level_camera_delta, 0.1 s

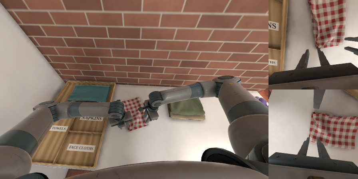R 88 703 286, -12 99 -4, -28 1 96, 34. L -70 695 231, 7 100 1, 96 -7 28, 38. Base. Head -7 51. Camera 1578, 0 78 63, 100 0 0

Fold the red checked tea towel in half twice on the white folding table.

R487529509499498504500 L522527509500498500500 B500500500
